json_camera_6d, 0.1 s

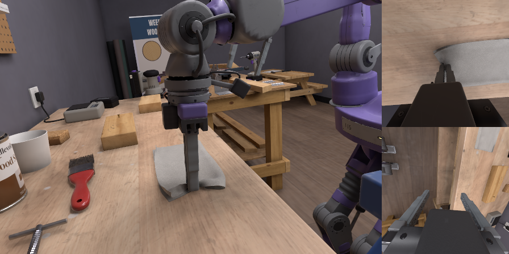R 157 -175 770, -24 94 22, -95 -19 -24, 80. L 3 91 434, 4 96 28, -19 -27 94, 4. Camera 1107, -11 -95 -29
{"right": {"position": [0.157, -0.175, 0.770], "rotation": [0.188, 0.269, -0.945, -0.952, -0.188, -0.243], "gripper": 0.080}, "left": {"position": [0.003, 0.091, 0.434], "rotation": [-0.980, 0.096, -0.173, -0.193, -0.268, 0.944], "gripper": 0.004}}

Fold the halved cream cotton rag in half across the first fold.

{"right": {"position": [0.157, -0.175, 0.770], "rotation": [0.187, 0.269, -0.945, -0.952, -0.188, -0.242], "gripper": 0.080}, "left": {"position": [-0.002, 0.068, 0.435], "rotation": [-0.980, 0.095, -0.173, -0.193, -0.269, 0.944], "gripper": 0.005}}
